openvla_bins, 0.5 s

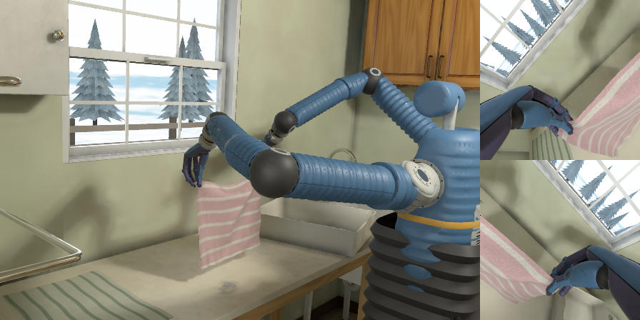R 78 51 1854, -5 99 16, -74 -14 66, 0, tips 15 32 144, 24 47 143, 6 47 143, -11 41 138. L -146 79 1608, -6 99 16, 74 15 -66, 0, tips 15 -34 144, 24 -43 143, 6 -47 143, -11 -42 137. Camera 703, 5 -99 -16

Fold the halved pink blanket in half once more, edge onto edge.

144 138 116 128 128 128 0 128 128 128 128 128 128 128 128 128 128 128 128 141 139 114 128 128 128 0 128 128 128 128 128 128 128 128 128 128 128 128
